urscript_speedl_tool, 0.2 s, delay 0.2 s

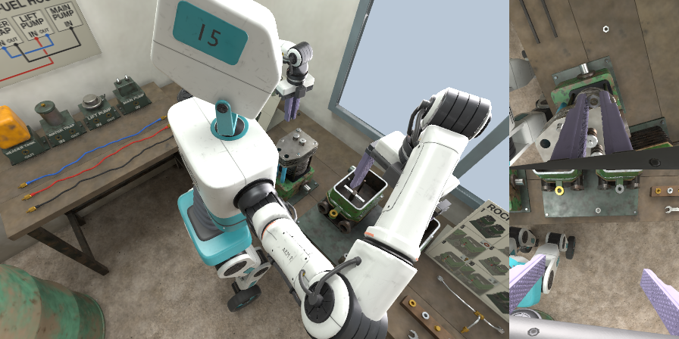R 270 500 264, 0 100 0, 49 0 -87, 128. L 143 707 767, -1 100 0, 87 0 49, 16. Base. Camera 1036, 0 81 58, 100 -1 0

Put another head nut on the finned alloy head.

speedl(in_tool([0.000, 0.000, 0.000, 0.00, 0.00, 0.00]), a=5) # right
rq_move(0) # right
speedl(in_tool([-0.197, -0.113, -0.029, -0.01, 0.01, -0.71]), a=5) # left
rq_move(255) # left
set_base([0.000, 0.000, 0.00])
